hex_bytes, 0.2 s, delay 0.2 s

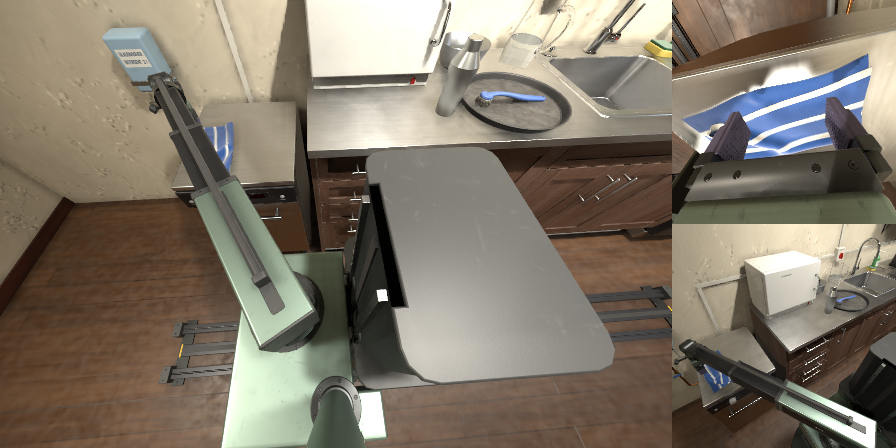R -576 579 784, 0 100 0, -6 0 100, 93. Base. Camera 1359, 0 85 52, 100 0 0

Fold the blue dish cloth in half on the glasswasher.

7446A27FC80F8068C26EA800800800
